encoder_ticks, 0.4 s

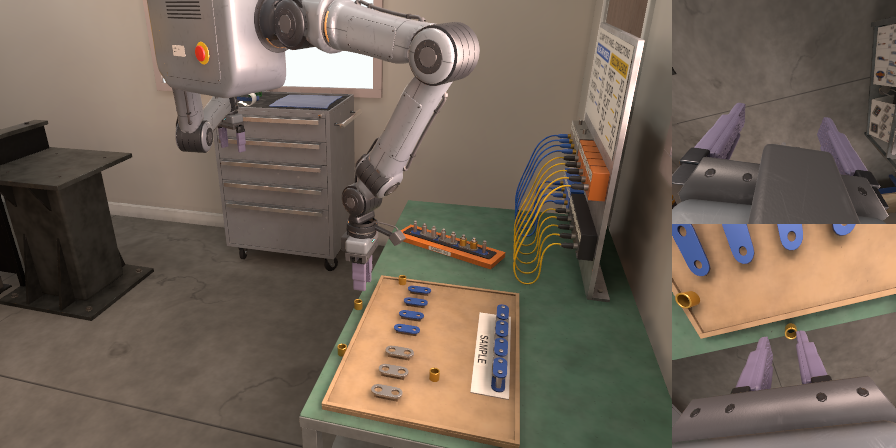R joints 1 88 -90 124 -1 -36 -22, 43 -397 911, 0 0 -100, -93 -38 0, 32. L joints 2 5 35 103 10 -107 -44, 360 500 1007, 0 0 -100, 0 -100 0, 94. Torso joints 633. Base. Camera -777 -1092 1539, 66 63 -41, 68 -73 -2
2061,3045,1018,3454,2039,1640,1799,32,2067,2100,2442,3220,2157,828,1548,94,633,0,0,2048

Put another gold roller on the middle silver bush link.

2040,3001,1002,3406,2085,1645,1749,32,2067,2100,2442,3220,2157,828,1548,94,633,0,0,2048
